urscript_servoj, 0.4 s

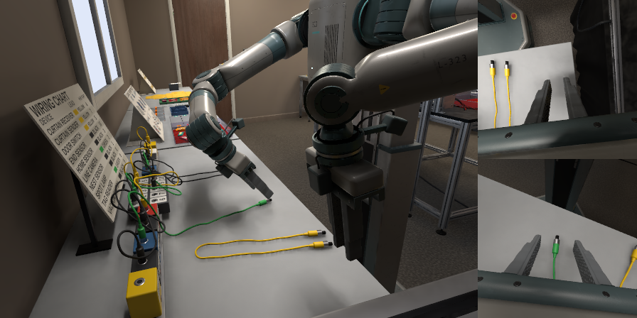R joints 67 -6 -95 73 103 -97 66, 385 121 57, -59 -16 -79, -27 96 0, 64. L joints 101 86 -121 123 86 -81 36, 361 498 127, -17 0 -99, 0 100 0, 24. Torso joints 798. Base. Camera 624 841 447, -22 -90 -36, -96 26 -6
servoj([1.1650, -0.1036, -1.6537, 1.2772, 1.7954, -1.6979, 1.1443]) # right
rq_move(127) # right
servoj([1.7644, 1.5087, -2.1059, 2.1394, 1.4960, -1.4117, 0.6318]) # left
rq_move(206) # left
set_torso([0.798])
set_base([0.000, 0.000, 0.0000])

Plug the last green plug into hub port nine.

servoj([1.1465, -0.1135, -1.6577, 1.2318, 1.8082, -1.7126, 1.1239]) # right
